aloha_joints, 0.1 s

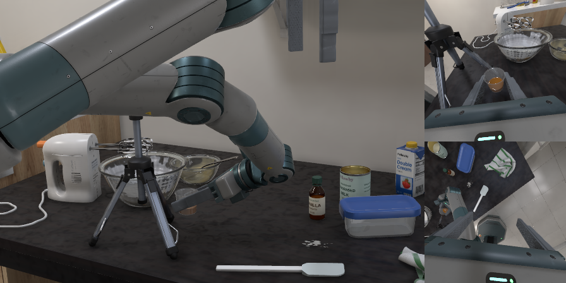R joints 115 1 -81 52 -75 112 -124, 665 26 461, 0 0 -100, 0 -100 0, 128. L joints 91 -19 132 72 7 75 127, 517 442 67, -68 57 -45, 64 76 0, 52. Torso joints 654. Camera 250 -1012 620, 22 94 -27, 97 -24 -4
[1.587, -0.338, 2.305, 1.262, 0.125, 1.317, 2.212, 0.40, 2.000, 0.012, -1.422, 0.903, -1.313, 1.946, -2.170, 1.00, 0.654]

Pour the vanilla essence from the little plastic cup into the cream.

[1.628, -0.343, 2.312, 1.274, 0.105, 1.338, 2.200, 0.39, 2.000, 0.012, -1.422, 0.904, -1.313, 1.946, -2.170, 1.00, 0.654]
